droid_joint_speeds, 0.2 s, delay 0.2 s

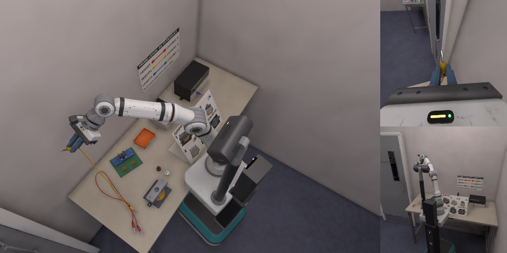R joints -53 19 51 25 64 -42, 394 573 691, 12 78 -62, 99 -3 16, 13. Torso joints 614. Base. Camera -223 582 1592, 35 -38 -85, -70 -71 3

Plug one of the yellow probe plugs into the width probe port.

[-0.23, 0.03, -0.39, -0.87, -0.43, 1.23, 1.00, 0.000, 0.000, 0.000, 0.00]
